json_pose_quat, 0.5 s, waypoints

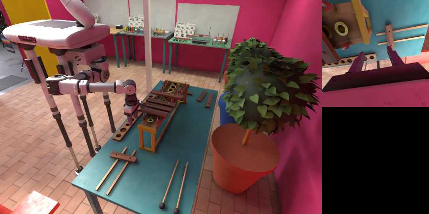R 596 -201 271, 1 0 -100, 5 -100 0, 64. Base. Camera 1027 -891 933, -28 77 -58, 93 36 1
{"arm": {"position": [0.596, -0.201, 0.271], "rotation": [0.002, 1.000, 0.027, 0.004], "gripper": 0.064}, "base": [0.000, 0.000, 0.000]}

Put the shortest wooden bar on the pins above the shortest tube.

{"arm": {"position": [0.552, -0.291, 0.114], "rotation": [0.004, 0.999, 0.040, 0.001]}}
